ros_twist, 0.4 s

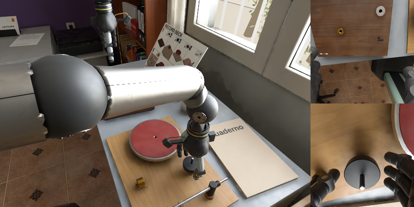R 662 -9 58, 0 0 -100, 0 100 0, 70, tips 0 -45 145, 23 42 146, 0 42 146, -23 42 146. L 456 433 278, 0 0 -100, 0 -100 0, 126, tips 0 76 145, 23 -74 147, 0 -74 147, -23 -74 147. Base. Camera 470 -330 592, 17 76 -63, 97 -23 0

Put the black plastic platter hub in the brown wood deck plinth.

right_twist: {linear: {x: 0.000, y: 0.000, z: 0.000}, angular: {x: 0.00, y: 0.00, z: 0.00}}
right_gripper: {position: 0.057}
right_thumb: {thumb_x: 0.000, thumb_y: 0.010, thumb_z: 0.000}
right_index: {index_x: 0.000, index_y: -0.014, index_z: 0.000}
right_middle: {middle_x: 0.000, middle_y: -0.014, middle_z: 0.000}
right_ring: {ring_x: 0.000, ring_y: -0.014, ring_z: 0.000}
left_twist: {linear: {x: 0.000, y: 0.000, z: 0.000}, angular: {x: 0.00, y: 0.00, z: 0.00}}
left_gripper: {position: 0.126}
left_thumb: {thumb_x: 0.000, thumb_y: 0.000, thumb_z: 0.000}
left_index: {index_x: 0.000, index_y: 0.000, index_z: 0.000}
left_middle: {middle_x: 0.000, middle_y: 0.000, middle_z: 0.000}
left_ring: {ring_x: 0.000, ring_y: 0.000, ring_z: 0.000}
cmd_vel: {linear: {x: 0.000, y: 0.000}, angular: {z: 0.000}}
